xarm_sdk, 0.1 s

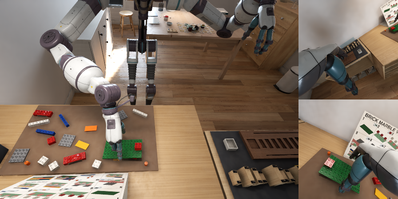R 831 -125 84, 5 15 -99, 100 -6 4, 78, tips 22 -10 153, 21 122 155, 9 54 93. L 455 544 411, 0 0 -100, -100 0 0, 119, tips 21 13 152, 30 -130 154, 6 -130 154. Base. Camera 1140 -51 748, -66 9 -74, 6 100 6
right.set_servo_cartesian([831.1, -125.1, 84.5, 177.7, -8.7, 87.1])
right.set_gripper_position(557)
right.move_thumb(21.6, -10.4, 152.6)
right.move_index(21.5, 122.1, 155.0)
right.move_middle(8.9, 54.0, 92.9)
left.set_servo_cartesian([454.6, 544.1, 410.7, -180.0, -0.1, -90.1])
left.set_gripper_position(850)
left.move_thumb(21.4, 13.5, 151.9)
left.move_index(29.9, -129.6, 153.6)
left.move_middle(5.7, -130.1, 154.5)
base.move(0.0, 0.0, 0.0)

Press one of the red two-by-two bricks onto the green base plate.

right.set_servo_cartesian([830.9, -126.2, 78.5, 177.8, -8.1, 86.4])
right.set_gripper_position(556)
right.move_thumb(21.7, -10.6, 152.5)
right.move_index(21.4, 125.8, 153.8)
right.move_middle(8.9, 54.6, 92.4)
left.set_servo_cartesian([454.7, 544.2, 410.9, -180.0, -0.1, -90.1])
base.move(0.1, 0.0, 0.0)
